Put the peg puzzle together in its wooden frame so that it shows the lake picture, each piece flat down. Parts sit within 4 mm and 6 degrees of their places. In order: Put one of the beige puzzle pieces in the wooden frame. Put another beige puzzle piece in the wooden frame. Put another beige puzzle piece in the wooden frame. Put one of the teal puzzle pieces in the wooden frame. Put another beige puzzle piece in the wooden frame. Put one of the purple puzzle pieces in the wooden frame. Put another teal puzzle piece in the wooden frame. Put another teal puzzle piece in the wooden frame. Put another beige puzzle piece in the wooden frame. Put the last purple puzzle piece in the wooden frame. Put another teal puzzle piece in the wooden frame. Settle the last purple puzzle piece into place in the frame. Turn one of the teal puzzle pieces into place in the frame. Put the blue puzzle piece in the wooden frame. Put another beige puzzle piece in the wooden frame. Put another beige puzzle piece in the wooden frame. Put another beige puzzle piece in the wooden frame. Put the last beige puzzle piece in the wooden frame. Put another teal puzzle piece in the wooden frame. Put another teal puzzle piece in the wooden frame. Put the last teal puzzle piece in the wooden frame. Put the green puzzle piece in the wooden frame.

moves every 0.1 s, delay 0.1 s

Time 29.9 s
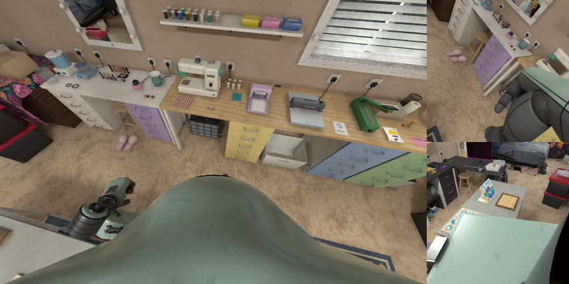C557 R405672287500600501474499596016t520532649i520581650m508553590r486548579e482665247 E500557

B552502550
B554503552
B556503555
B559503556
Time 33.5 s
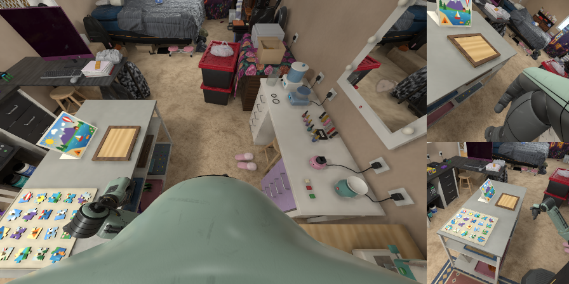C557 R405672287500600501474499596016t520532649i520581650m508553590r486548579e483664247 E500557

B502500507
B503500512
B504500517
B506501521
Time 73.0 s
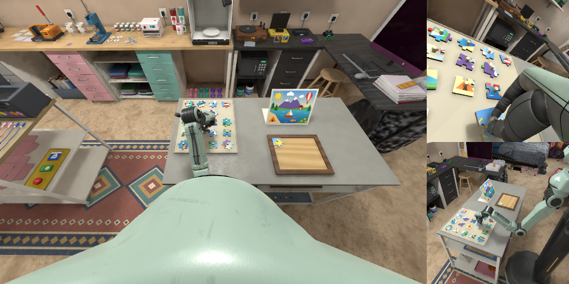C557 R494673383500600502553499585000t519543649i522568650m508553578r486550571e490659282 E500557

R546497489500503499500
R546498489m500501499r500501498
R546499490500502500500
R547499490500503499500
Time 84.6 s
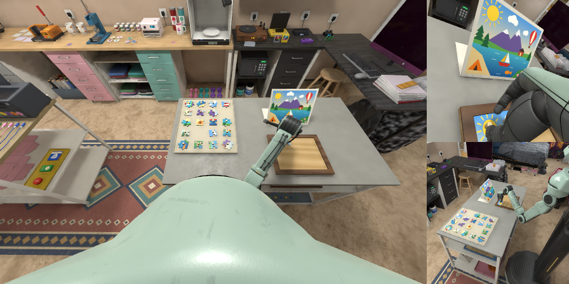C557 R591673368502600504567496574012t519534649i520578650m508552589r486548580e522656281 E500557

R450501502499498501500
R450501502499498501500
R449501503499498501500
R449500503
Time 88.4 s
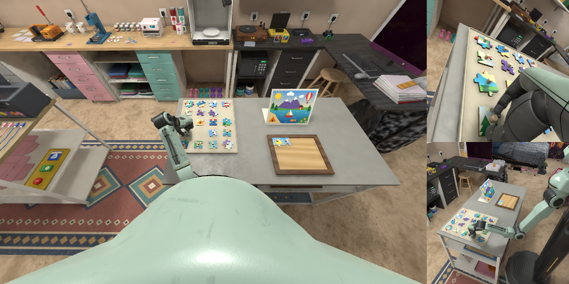C557 R455684386500600502551498586012t519534649i520578650m508552589r486548580e475655286 E500557

Rt500504500i501494500
R499501501t500504500i501494500
Rt500504500i501494500
Rt500504500i501494500
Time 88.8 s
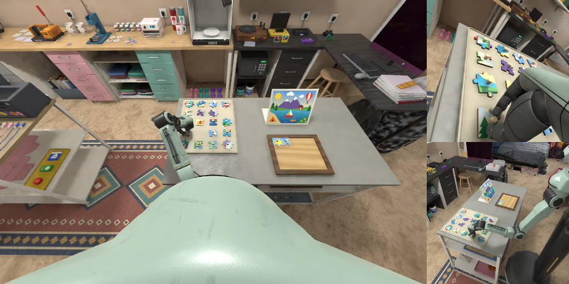C557 R456684387500600502551498586003t519539649i521571650m508552589r486548580e475655286 E500557

Rt500504500i501494500
R499501501t500502499i500497499
R499498501t501506498i501493497m500500498r500501498
R499495500t501511496i501489495m500500496r500500496
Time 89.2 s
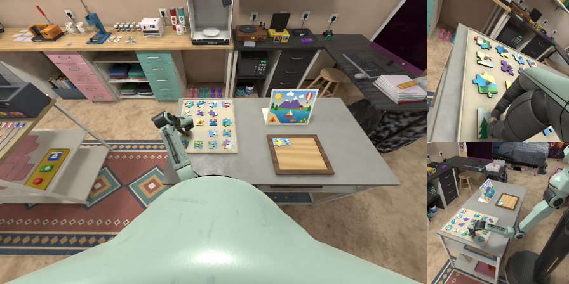C557 R456684387500600502551498586000t519541649i522568651m508552589r486548580e475655286 E500557

R499490500t501513496i502488495
R500486500i502488496m500500496r500500496
R508484497m500500496r500500497
R518485492500501500500t502512497m500500496r500500497
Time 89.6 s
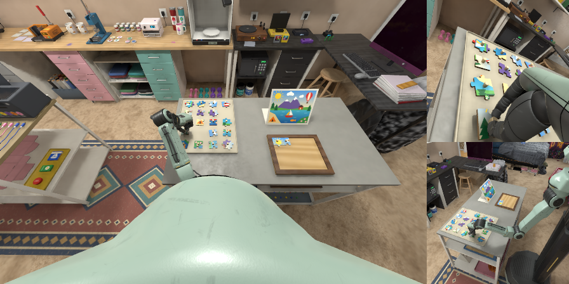C557 R456678387500600502551498586000t519542648i522567650m508553584r486548575e475654287 E500557

R530489487m500500496r500501497
R540493483
R545496482499501499500m500500496r500501497
R546498482
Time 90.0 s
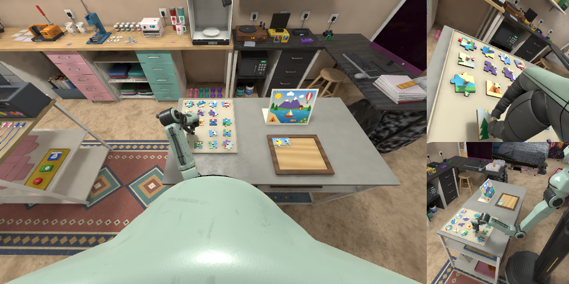C557 R471673380500600502552498586000t519542648i522567650m508553580r486549571e482658282 E500557

R545499482m500501497r500501497
R545499482500501500500
R544498483
R545499484m500501499r500502499
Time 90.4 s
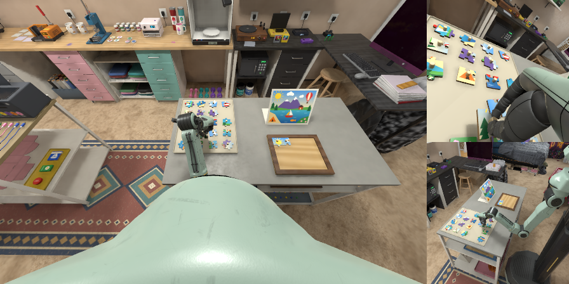C557 R492672372500600502553498585000t519542648i522567650m508554577r486550568e491662274 E500557

R546500484
R546501484
R546501486
R546501487499501499500
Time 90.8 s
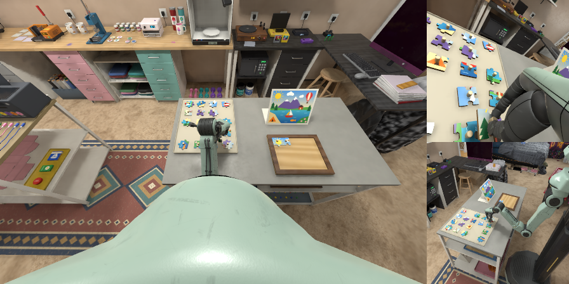C557 R513671365500600502553498585000t519542648i522567650m508555576r486552567e497663267 E500557

R546500488
R546500488500501499500
R547501490
R548501492500501499500
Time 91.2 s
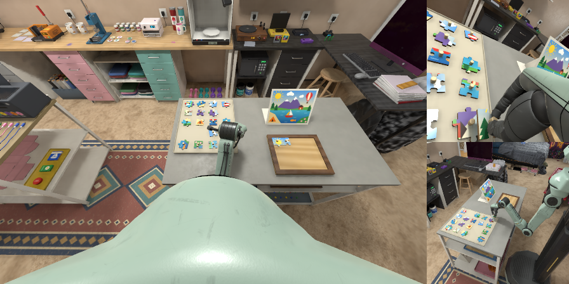C557 R534671360500600502554498584000t519542648i522567650m508555576r486552567e502664265 E500557

R548501494
R548501495
R548501496
R548502497500501499500
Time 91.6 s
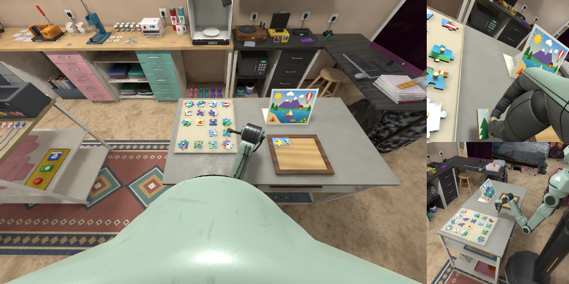C557 R556671357500600502554498584000t519542648i522567650m508555576r486552567e509663268 E500557

R548502497
R548502497
R547502498
R546503498500501499500
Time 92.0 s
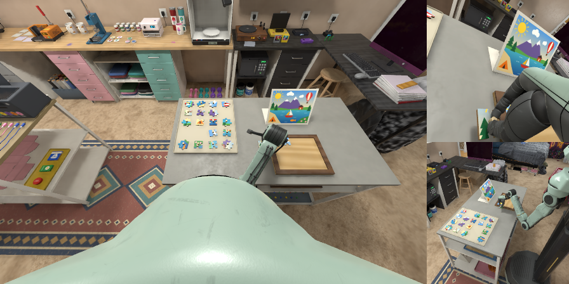C557 R578672356500600502554499584000t519542648i522567650m508555576r486552567e518660272 E500557

R540504499
R532504499
R525504500
R518505500500501499500
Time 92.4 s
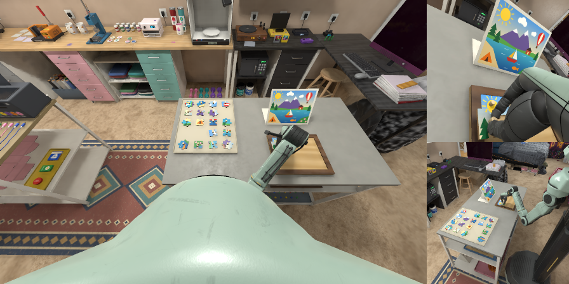C557 R595673355500600501555499584000t519542648i522567650m508555576r486552567e526657275 E500557

R510507500
R503510500
R499510500
R498509500t503512496
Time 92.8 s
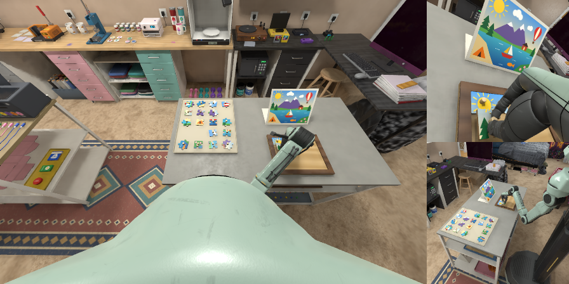C557 R599677355500600501556499583000t519542648i522567650m508555576r486552567e527657274 E500557

R499507500
R499505500
hold
hold
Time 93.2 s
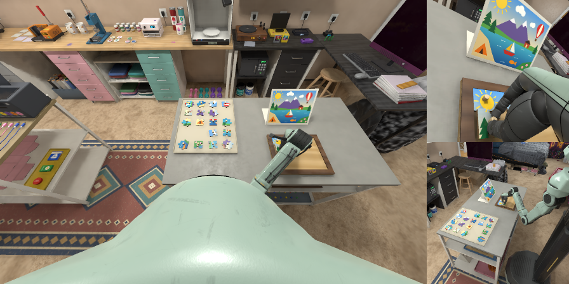C557 R599679355501600501556498583000t520542648i522567650m508555576r486552567e526657274 E500557

hold
hold
hold
R498500501
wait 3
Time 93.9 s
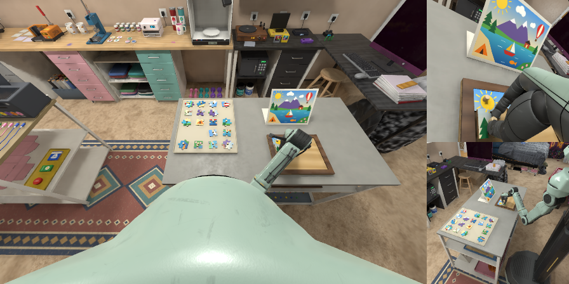C557 R599679355501600501556498583000t520542648i522567650m508555576r486552567e526657274 E500557

R499501500501500500500
R499502500501499500500
R498502499501499500500
R498502499501499500500
R498503500
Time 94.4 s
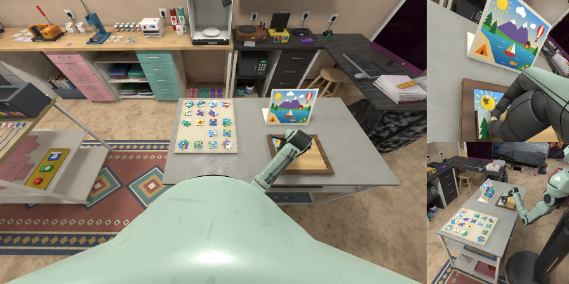C557 R599679355501600503555497584000t520542648i522567650m508555576r486552567e525658273 E500557

hold
R499503500
hold
R499502500
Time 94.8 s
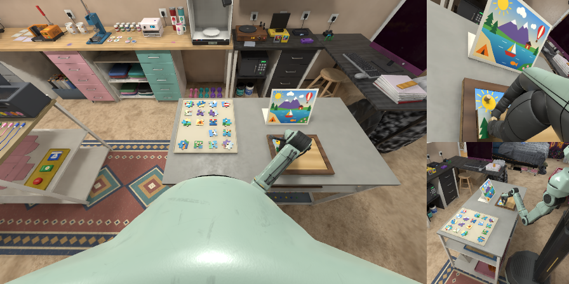C557 R599680355501600503555497584000t520542648i522567650m508555576r486552567e525658273 E500557

R499502500
R499503500
hold
R498503500
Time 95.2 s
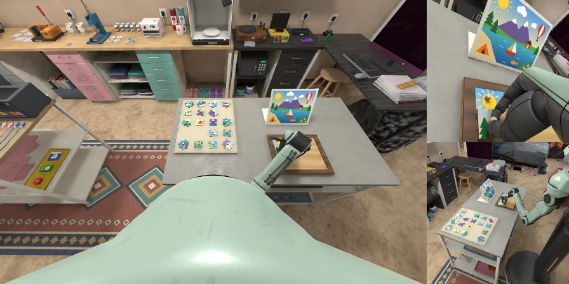C557 R599681355501600503555497584000t520542648i522567650m508555576r486552567e525658272 E500557

R498504500
R499501500
hold
hold
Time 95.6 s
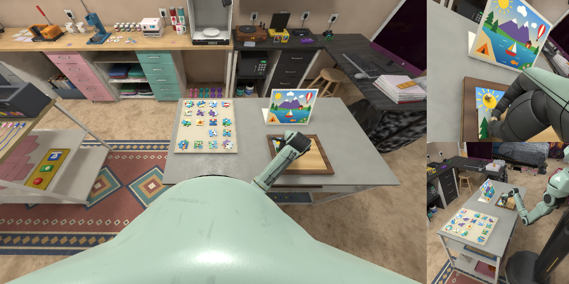C557 R599681355501600504555497584000t520542648i522567650m508555576r486552567e525658272 E500557

hold
hold
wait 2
R498500501500499499500
hold
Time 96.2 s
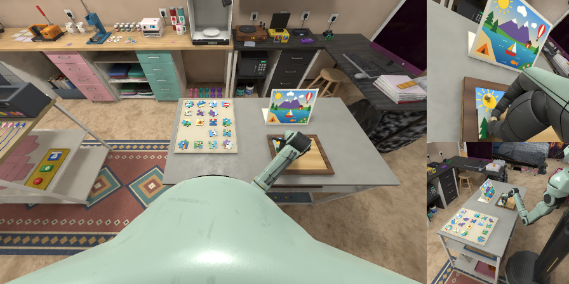C557 R599681355501600503554497584000t520542648i522567650m508555576r486552567e525658272 E500557

hold
R499501500
hold
R499502500
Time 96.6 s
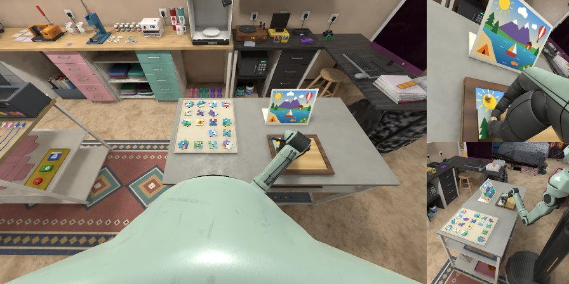C557 R599681355501600504554496584000t520542648i522567650m508555576r486552567e525658272 E500557

hold
R499503500
hold
R498503500
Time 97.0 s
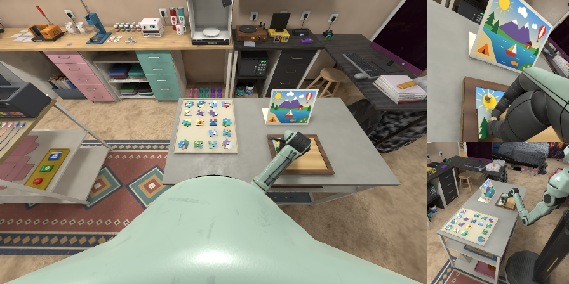C557 R599681355502600504554496584000t520542648i522567650m508555576r486552567e525658272 E500557

R499501500
hold
hold
hold
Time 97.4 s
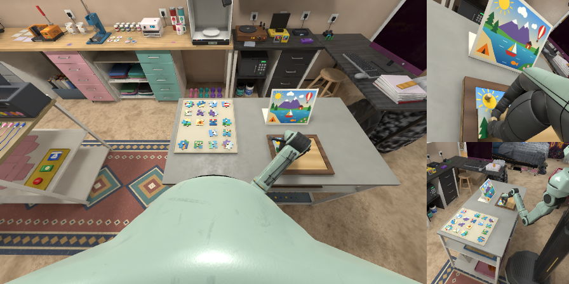C557 R599681355501600504554496584000t520542648i522567650m508555576r486552567e525658272 E500557

hold
hold
R498500501499500500500
R498499501498500500500
R499499501496500500500
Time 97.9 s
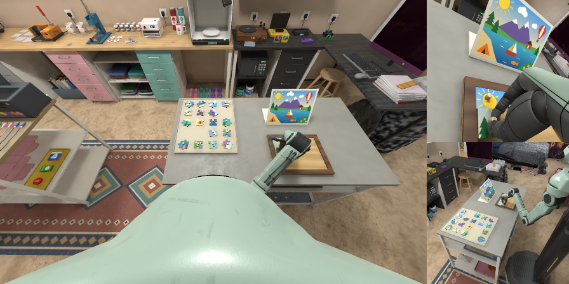C557 R599681355501600503554497584000t520542648i522567650m508555576r486552567e525658273 E500557

R499499500495500500500
R498499501496500500500
R498500501497500500500
hold
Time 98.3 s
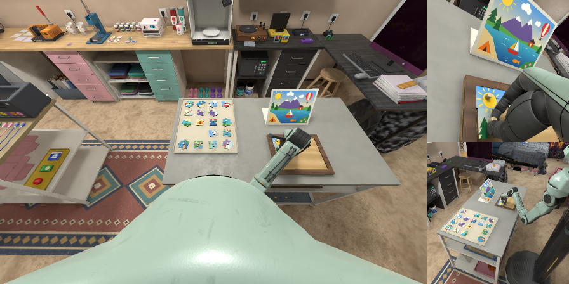C557 R599680355501600497554502584000t520542648i522567650m508555576r486552567e526656275 E500557

R499501500
hold
R499502500
R499503501
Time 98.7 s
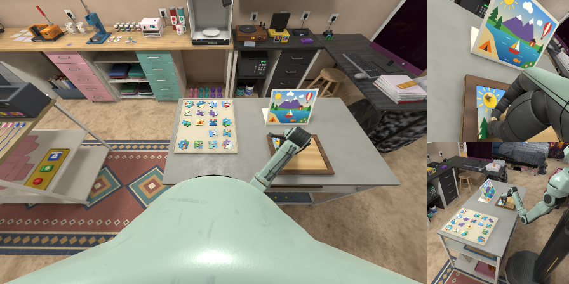C557 R599680355501600496554503584000t520542648i522567650m508555576r486552567e527656275 E500557

R499503501
R498503500
hold
R499500500
